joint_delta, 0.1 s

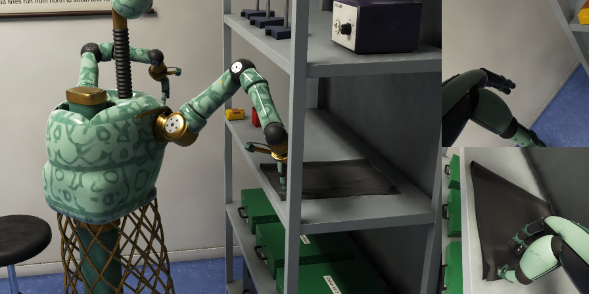R joints 146 30 -91 110 -102 77 42, 193 -460 40, 1 1 -100, 100 0 1, 28, tips 12 19 104, 18 60 105, 4 60 105. L joints 139 37 51 100 88 77 -90, 458 210 118, 0 0 -100, -82 -57 0, 81, tips 13 10 103, 18 -89 104, 3 -89 105. Torso joints 663. Camera -1054 -1148 665, 76 55 -34, 59 -81 -1

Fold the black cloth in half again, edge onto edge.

R499504501494500500503501t500500500i500499500m500500500 L499499500499500500500500
